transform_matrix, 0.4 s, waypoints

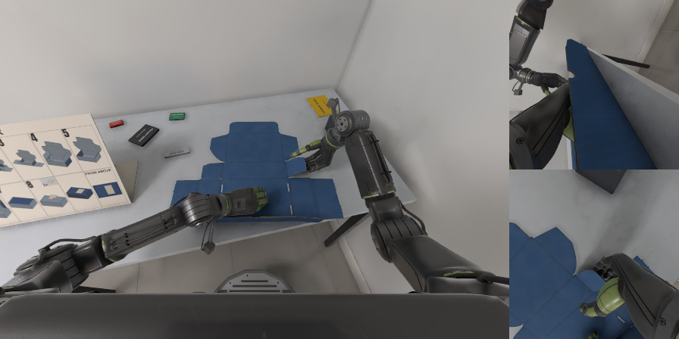R 524 -162 867, 0 79 -61, 22 -60 -77, 70, tips 15 4 125, 21 89 125, 4 89 125, -12 89 122, -27 88 110. L 381 27 814, 58 -2 -81, 0 100 -3, 96, tips 13 11 122, 21 -108 123, 5 -106 125, -13 -107 122, -28 -104 102. Base. Head 0 55. Camera 93 0 1418, 57 0 -82, 0 -100 0
right matrix: 0.976 0.218 -0.004 0.524 0.137 -0.599 0.789 -0.162 0.169 -0.771 -0.614 0.867; gripper: 0.070; thumb: 0.015 0.004 0.125; index: 0.021 0.089 0.125; middle: 0.004 0.089 0.125; ring: -0.012 0.089 0.122; little: -0.027 0.088 0.110
left matrix: -0.814 0.000 0.581 0.381 -0.018 1.000 -0.025 0.027 -0.581 -0.031 -0.813 0.814; gripper: 0.096; thumb: 0.013 0.011 0.122; index: 0.021 -0.108 0.123; middle: 0.005 -0.106 0.125; ring: -0.013 -0.107 0.122; little: -0.028 -0.104 0.102
base: 0.000 0.000 0.000
head: 0.000 0.961

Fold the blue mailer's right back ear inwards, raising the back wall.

right matrix: 0.997 0.077 0.009 0.529 0.055 -0.790 0.611 -0.152 0.054 -0.608 -0.792 0.853; ring: -0.012 0.090 0.122; little: -0.028 0.092 0.109
left matrix: -0.819 -0.003 0.574 0.381 -0.024 0.999 -0.030 0.027 -0.573 -0.039 -0.818 0.809; thumb: 0.019 0.008 0.123; index: 0.021 -0.111 0.121
base: -0.001 -0.001 0.000
